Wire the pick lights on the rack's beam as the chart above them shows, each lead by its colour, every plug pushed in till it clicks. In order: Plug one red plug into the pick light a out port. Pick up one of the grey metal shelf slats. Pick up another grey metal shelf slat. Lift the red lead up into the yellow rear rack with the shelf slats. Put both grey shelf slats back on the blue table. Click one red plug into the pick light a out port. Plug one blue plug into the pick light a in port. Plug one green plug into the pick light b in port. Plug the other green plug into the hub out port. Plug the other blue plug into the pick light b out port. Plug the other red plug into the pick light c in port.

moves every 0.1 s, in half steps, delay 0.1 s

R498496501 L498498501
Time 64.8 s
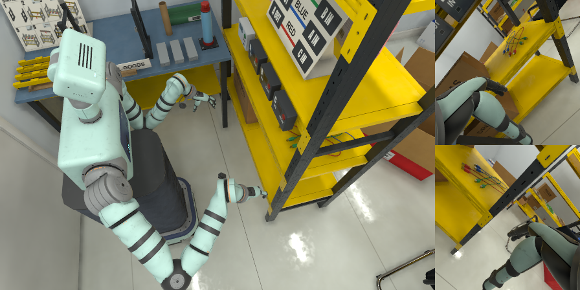C560 R518737329500600498596501526081t513490603i518589604m503589605e457700261 L469736444501600499403500476081t513510603i518411604m503410605e395742421

L493504500e489504513
L486514499e468508533
L474526499e443508549
L461540500e419506563
L450552497e400496579
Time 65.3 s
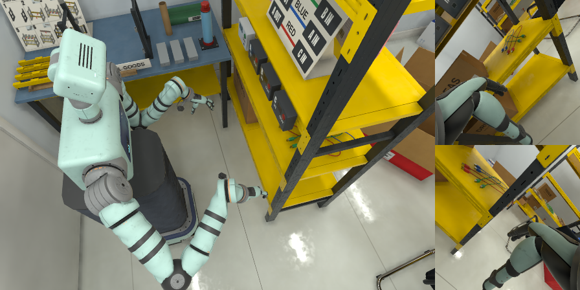C560 R519737329499600498596501526081t513490603i518589604m503589605e457700261 L465740444501600499403501476081t513510603i518411604m503410605e388743427

L442562497e390488569
L440566496
L440566496
L442566497
L442566497
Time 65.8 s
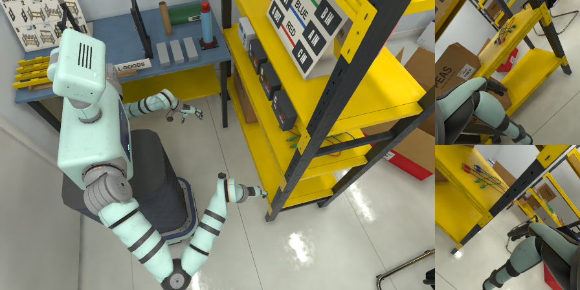C560 R518737329500600498596501526081t513490603i518589604m503589605e457700261 L450759443501600499403500476081t513510603i518411604m503410605e359739440

L441564498
L438564497
L435564496
L436564493e441462502
L441558495
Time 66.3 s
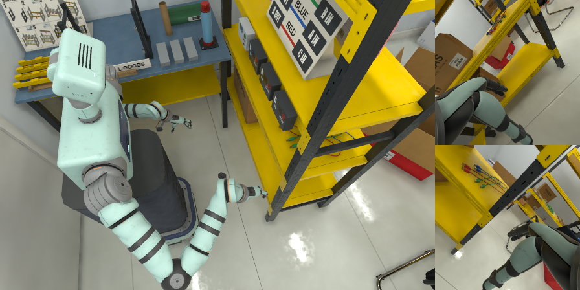C560 R519737329500600498596501526081t513490603i518589604m503589605e457700261 L433777441501600499403500476081t513510603i518411604m503410605e338730440

L450550497
L460540498
L472528500
L484516500
hold
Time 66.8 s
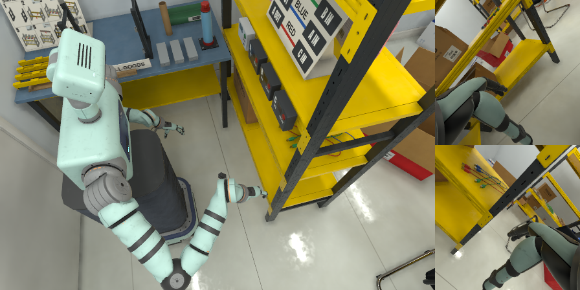C560 R519737329499600498596501526081t513490603i518589604m503589605e457700261 L422789441501600499403500476081t513510603i518411604m503410605e329723440

L498498501
hold
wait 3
L497494499
hold
hold
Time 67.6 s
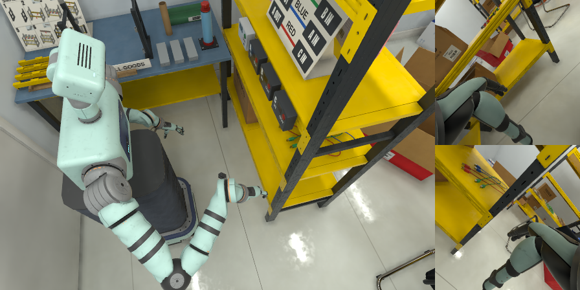C560 R519737329500600498596501526081t513490603i518589604m503589605e457700261 L422789441501600499403500476081t513510603i518411604m503410605e328723440

hold
R491500505501498502500
R474508522504492511500e494524510
R444520547512480525500e486554527
R411524570521466536500e471580542
R387516584531456545500e456596560
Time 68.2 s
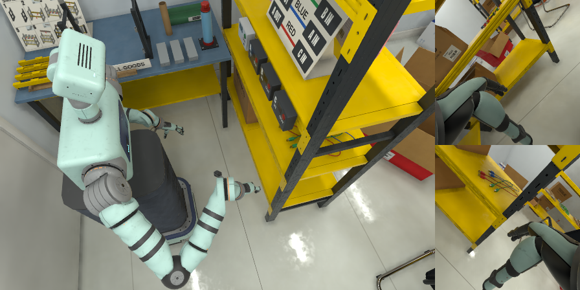C560 R509740337486599504592512537081t513490603i518589604m503590605e456706264 L422789441501600499403500476081t513510603i518411604m503410605e328723440

R374502585542446545500e442602571 L498498501
R377484574552444537500e429596576
R395470554555450526500e426580576
R419466536550460515500e433558567
R445474521537472508500e450538550
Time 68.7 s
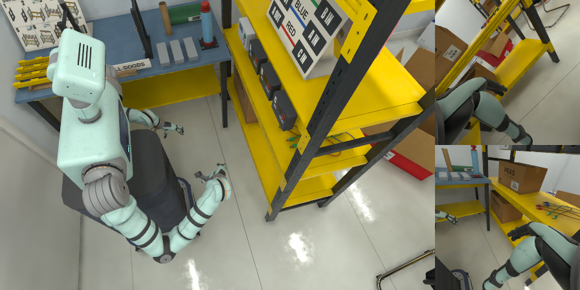C560 R477738358449581528558509581081t513490603i518589604m503590605e439732283 L422789441501600499403500476081t513510603i518411604m503410605e328723440

R472484507521486504500
R491492501508494502500
hold
hold
hold
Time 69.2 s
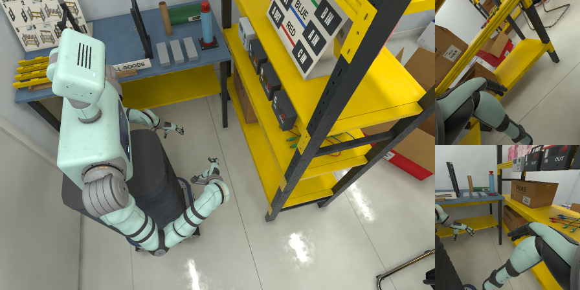C560 R472735360443575533550499587081t513490603i518589604m503590605e432737289 L422789441501600499403500476081t513510603i518411604m503410605e328723440

hold
hold
R497496499
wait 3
Rm500497500
Ri498500500m500480498
Ri496500500m500457484
Ri496500500m501454463
Ri497500500m502472463
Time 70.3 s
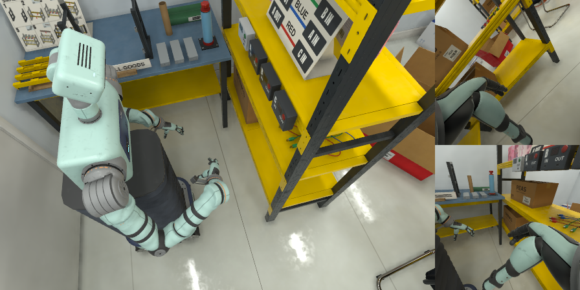C560 R472735360443575533550499587075t513490603i516589604m503566602e432737289 L422789441501600499403500476081t513510603i518411604m503410605e328723440

Rm501490478
hold
Rm500499495
hold
R498504501e515492466 L503508501e502510492
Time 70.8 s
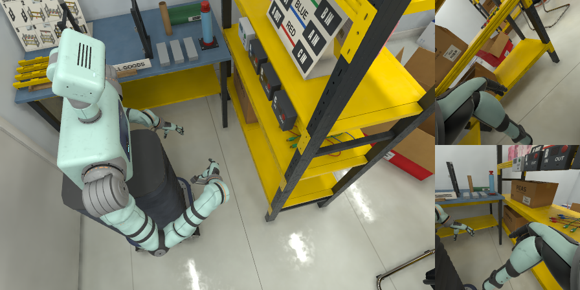C560 R472735360443575533550499587061t513489603i513589604m505537565e432737289 L422789441501600499403500476081t513510603i518411604m503410605e328723440

R498520501e535480422 L503522501e504524479
R499538498499500503500e545478407 L499536498e501534474
R501548497e547480417 L499546498e504540475
R502546499e541488435 L500546500500500500500e504540479
R500538500e535496452 L498540501e504536484
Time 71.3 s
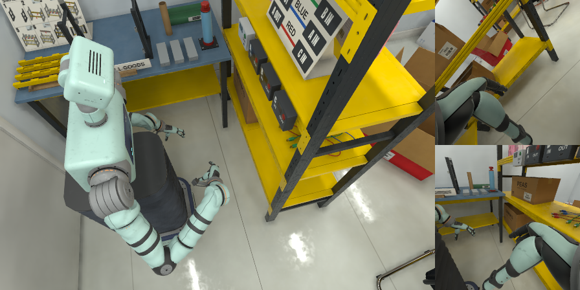C560 R471743360442575532549501587061t513489603i513589604m505537562e441732272 L422798441500600499403500476081t513510603i518411604m503410605e329730435

R497536499e532496460 L498536501500500500500e503534485
R497532499e533496465 L500534500e504534486
R497526499e536490467 L500528500e501532486
R500516500502500499500e540482470 L500518500e498528485
R500502500e529474478 L501504502501500497500
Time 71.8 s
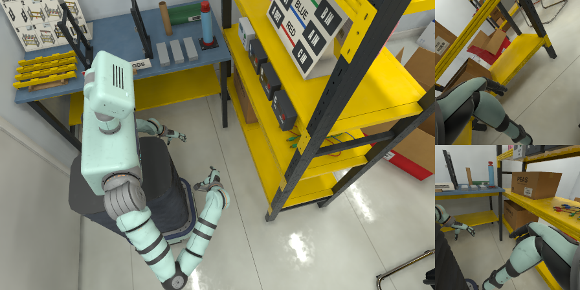C560 R472754360443575533550500587061t513489603i513589604m505537562e451731261 L422809441500600499403500476081t513510603i518411604m503410605e330740431

R497494499
hold
hold
R498500501
B501501500
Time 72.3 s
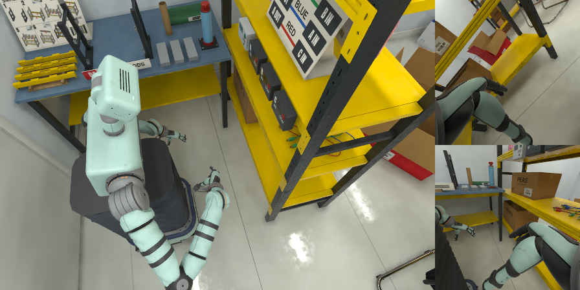C560 R471754360443575533549499587061t513489603i513589604m505537562e455727258 L422810441501600499403501476081t513510603i518411604m503410605e330741430

B505505500
B511511500
L499500503 B518518500
B526524500
B532530499
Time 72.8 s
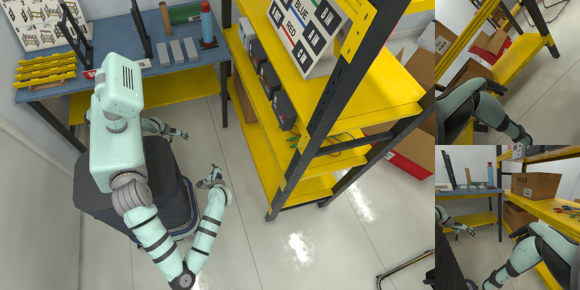C560 R475754365443575533550499587061t513489603i513589604m505537562e459727264 L425809446501600499403501476081t513510603i518411604m503410605e333741435

B536535499
B541540500
B544543500
B546545499
B548546499
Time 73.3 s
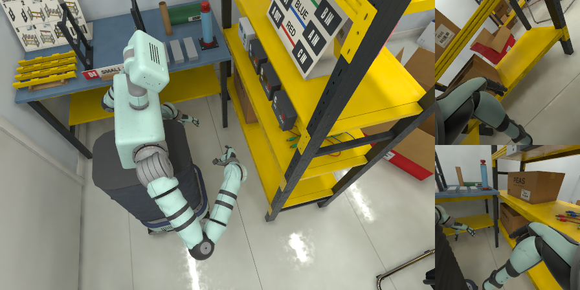C560 R490755390443575533550499587061t513489603i513589604m505537562e474727289 L441810471501600499403501476081t513510603i518411604m503410605e349741460

B548546500
B546545500
B545543499
B542539499
B537535500
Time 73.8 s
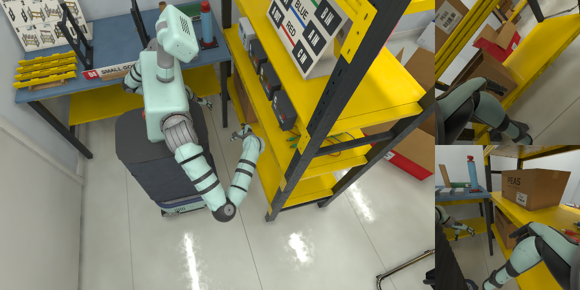C560 R510755421443575533550499587061t513489603i513589604m505537562e493727319 L461810502501600499403501477081t513510603i518411604m503410605e368741491

B531531500
B525525500
B519518500
B512512500
B506505500
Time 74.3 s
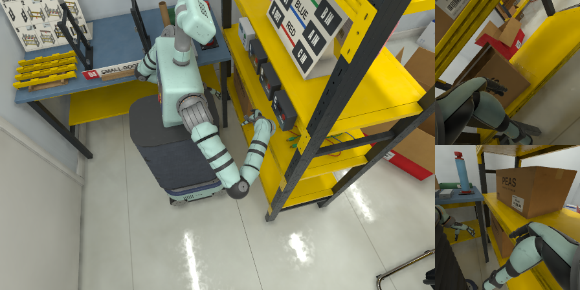C560 R522755441443575533550500587061t513489603i513589604m505537562e505727338 L473810521501600498403501477081t513510603i518411604m503410605e380741510

hold
hold
hold
hold
hold
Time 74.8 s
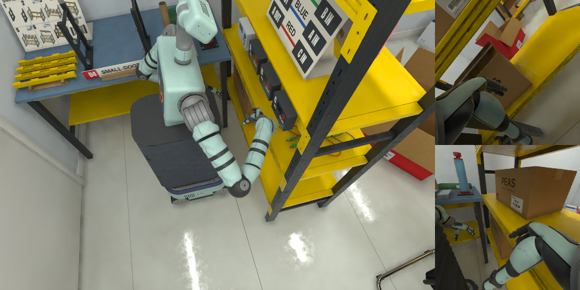C560 R523755441443575533550499587061t513489603i513589604m505537562e506727340 L474810522501600499403501477081t513510603i518411604m503410605e381741512

hold
hold
hold
Re484530512
Re468562528
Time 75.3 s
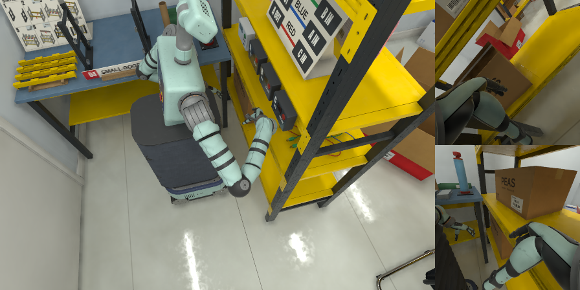C560 R523755442443575533550499587061t513489603i513589604m505537562e506727340 L474810523501600499403501477081t513510603i518411604m503410605e381741512

Re460574539
Re460572546
Re460568554
Re463560556
Re480536537
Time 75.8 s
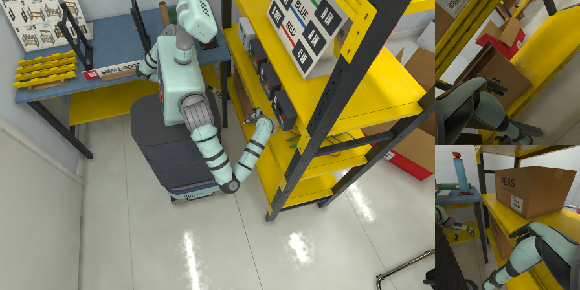C560 R523755441443575534550499587061t513489603i513589604m505537562e495746350 L474810523501600499403501477081t513510603i518411604m503410605e381741512

hold
hold
R513498502t500501500i500499500
R529498502t500507501i500493501
R548498502t500512501i500488501
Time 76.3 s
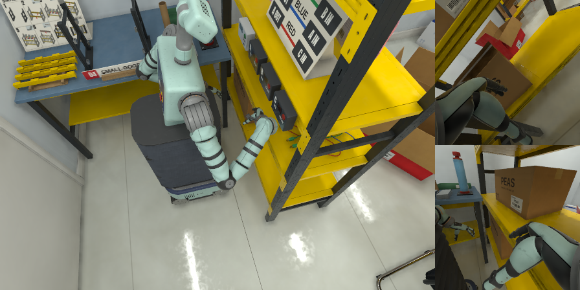C560 R524755442443575533550499587060t513490603i513588604m505537562e494750355 L474810523501600499403501477081t513510603i518411604m503410605e381741512

R560498504t500515501i500485501e540492521
R564500502t500513500i500486500
R566500501t500512500i500487500
R564498499t500513500i500488500
R561496501t500506500i500496500e537490524
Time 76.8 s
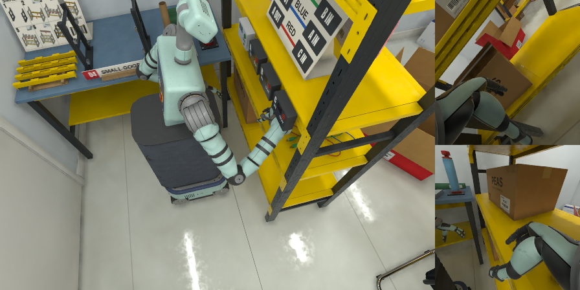C560 R541755442442575533550500587031t513509605i513568605m505537562e505747360 L474810523501600499403501477081t513510603i518411604m503410605e381741512

R549498501t501517497i501485497m500500498
R535498500498500497500t500500499i500497500m500500501
R517496502t499500500i500499500m500500501
Rt500512497i501488497m500500499
R497498499t500500501i500502501m501500500
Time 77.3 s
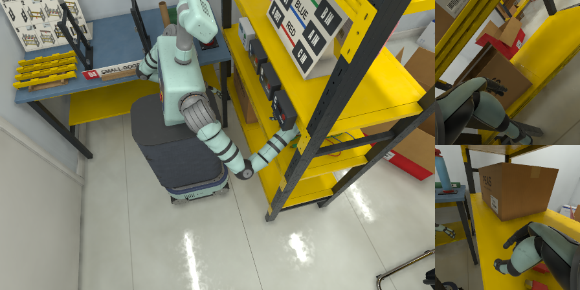C560 R553755442443576533549500587016t513519604i513558605m505537562e512744364 L474810523501600499403501477081t513510603i518411604m503410605e381741511

Rt500504500i500497500
R500498500t500493502i499508502m500500501
R511502498
R526506497
R540512493502500499500i500502500
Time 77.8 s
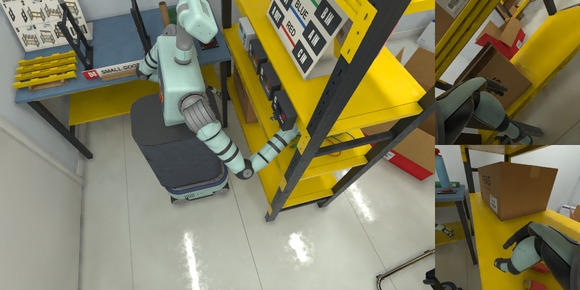C560 R554756442443576533550500587014t513521605i513558606m505537562e513744365 L474810523501600499403501477081t513510603i518411604m503410605e381741512

R552518490
R558522492500500500500
R554520494e527490535
R544514495
R531510498
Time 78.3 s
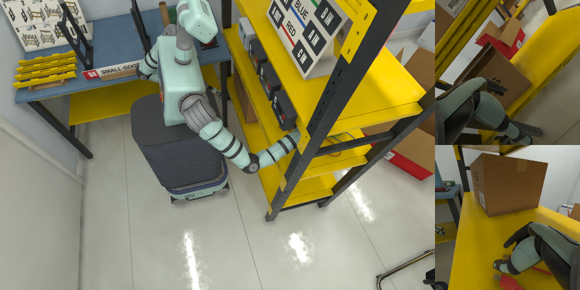C560 R569762440443575533549499587017t513519605i513560606m505537562e520742371 L474810523501600499403501477081t513510603i518411604m503410605e381741511

R517504497
hold
hold
hold
R498500501
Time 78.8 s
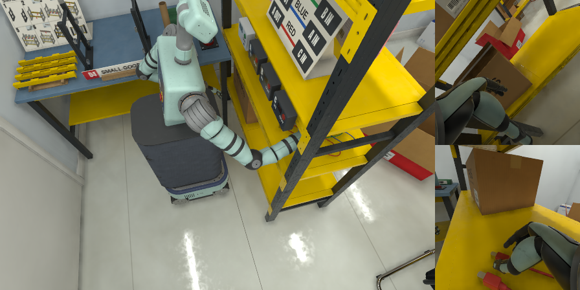C560 R573763440443575533549499587017t513519605i513560606m505537562e522740374 L474810523501600499403501477081t513510603i518411604m503410605e381741511

R500504500
R501508502
R501510502
R501510502
R499506503
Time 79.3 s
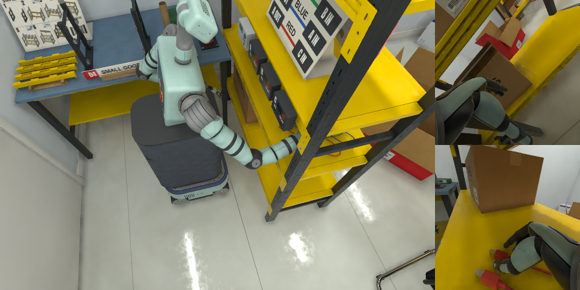C560 R574766440443575533549499587017t513519605i513560606m505537562e522741375 L474810523501600499403501477081t513510603i518411604m503410605e381741511

R498502501499498498500
hold
hold
R499500498t500503500i500497500
R496502498t500508499i500493499
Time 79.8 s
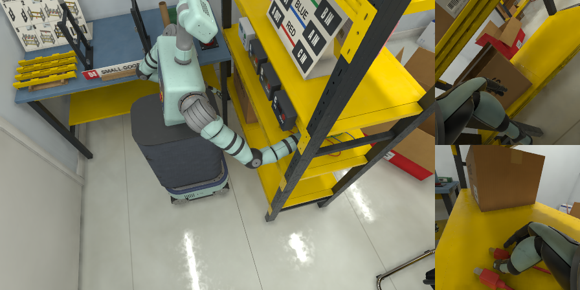C560 R574767440443576532549499587017t513519605i513560606m505537562e522741376 L474810523501600499403501477081t513510603i518411604m503410605e381741511

Rt500504500i500497500
Rt500505500i500495500
Rt500504500i500496500
Rt500505500i500495500
Rt500505500i500495500
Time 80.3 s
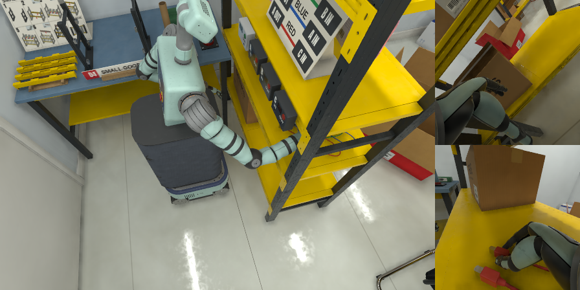C560 R574768440443576532549499587005t513526605i513552605m505537562e522741375 L474810523501600499403501477081t513510603i518411604m503410605e381741511

Rt500503499i500497499
Rt501518493i503482493m500500499
Rt504531484i507470483m500500497
Rt505537478i508465477
Rt505535479m500500497
Rt505536478i508464476m500500497
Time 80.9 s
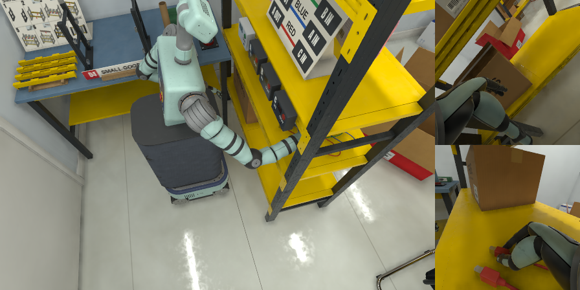C560 R574768440443576532549499587001t513530604i513550605m505537560e522741375 L474810523501600499403501477081t513510603i518411604m503410605e381741511

hold
Rm500500497
hold
hold
R493492504t506535479m500500498
